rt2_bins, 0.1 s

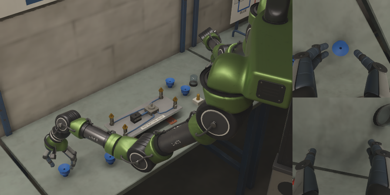R 392 -717 43, 0 0 -100, 100 0 0, 126, tips 0 -75 146, 12 74 147, -12 74 147. L 728 189 68, -6 -2 -100, 92 39 -6, 64, tips 0 41 145, 12 -40 147, -12 -40 147. Base. Camera -142 1070 1284, 38 -70 -60, -89 -46 -2

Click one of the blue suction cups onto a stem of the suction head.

0 128 128 128 128 128 128 0 128 128 128 128 128 128 128 128 128 128 128 123 128 128 128 125 128 128 128 128 128 128 128 128 128 128 128 128
